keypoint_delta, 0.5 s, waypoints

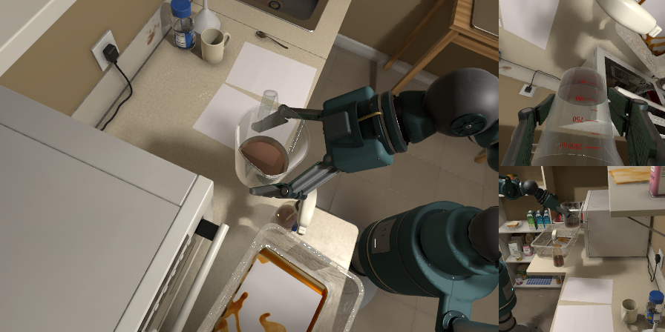R 88 488 207, -70 71 1, 7 9 -99, 115. Camera 858, 11 93 36, 99 -12 0

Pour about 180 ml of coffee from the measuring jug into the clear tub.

R543484396478482477515510507
